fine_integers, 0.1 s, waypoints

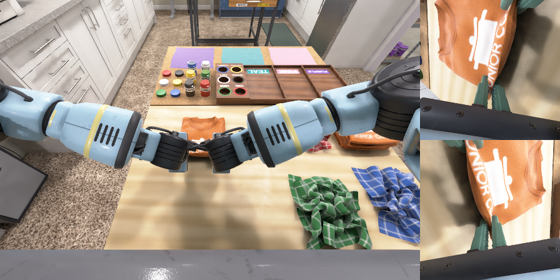R 514 -31 785, 54 0 -84, 84 0 54, 8. L 516 90 787, 53 0 -85, -85 0 -53, 8. Base. Head 0 53. Camera 198 0 1276, 61 0 -80, 0 -100 0
51401,-3133,78482,19013,19024,5577,797,51569,8978,78650,-19046,19000,-5510,840,0,0,0,-3,9209

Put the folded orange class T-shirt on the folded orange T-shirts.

52154,-3170,81298,18408,18474,6223,509,52312,8931,81470,-18437,18404,-6306,417,-2,-27,-1,-3,9252
